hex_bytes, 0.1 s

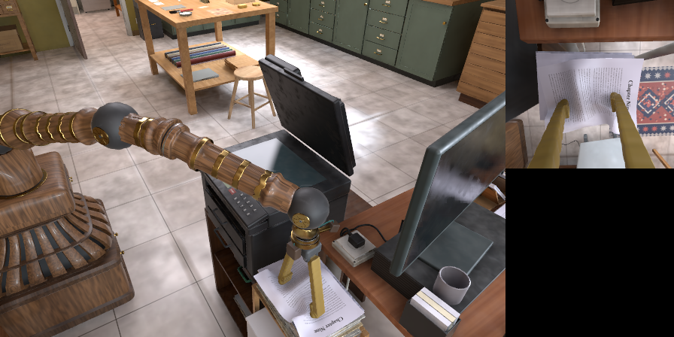R 108 867 597, 0 100 0, 59 0 -81, 110. Camera 1585, -2 59 81, 100 3 0

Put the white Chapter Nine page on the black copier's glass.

80280181B800800800360
